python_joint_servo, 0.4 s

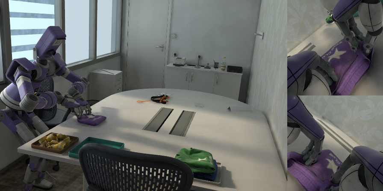R joints 90 45 -96 136 -3 -73 82, 434 -26 47, 32 13 -94, 86 37 34, 2, tips 16 36 125, 22 52 126, 2 54 126, -13 48 122. L joints 71 50 -76 137 3 -72 69, 425 73 22, 21 -7 -97, -93 30 -22, 46, tips 15 -17 124, 21 -78 125, 4 -78 126, -12 -78 122. Torso joints 333. Base. Camera 1463 -1882 782, -27 93 -26, 96 29 6
right.servo_j([1.579, 0.782, -1.682, 2.382, -0.058, -1.267, 1.424])
right.gripper.move(0.002)
right.move_thumb(0.016, 0.036, 0.125)
right.move_index(0.022, 0.052, 0.126)
right.move_middle(0.002, 0.054, 0.126)
right.move_ring(-0.013, 0.048, 0.122)
left.servo_j([1.243, 0.874, -1.328, 2.388, 0.049, -1.265, 1.199])
left.gripper.move(0.046)
left.move_thumb(0.015, -0.017, 0.124)
left.move_index(0.021, -0.078, 0.125)
left.move_middle(0.004, -0.078, 0.126)
left.move_ring(-0.012, -0.078, 0.122)
torso.move(0.333)
base.move(0.000, 0.000, 0.000)

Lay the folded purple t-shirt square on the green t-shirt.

right.servo_j([1.579, 0.782, -1.682, 2.380, -0.058, -1.266, 1.424])
right.gripper.move(0.000)
right.move_thumb(0.019, 0.069, 0.110)
right.move_index(0.018, 0.029, 0.115)
right.move_middle(0.004, 0.042, 0.120)
right.move_ring(-0.013, 0.047, 0.122)
left.servo_j([1.242, 0.871, -1.328, 2.374, 0.048, -1.253, 1.198])
left.gripper.move(0.036)
left.move_thumb(0.015, -0.021, 0.125)
left.move_index(0.021, -0.073, 0.125)
left.move_middle(0.004, -0.072, 0.126)
left.move_ring(-0.012, -0.073, 0.122)
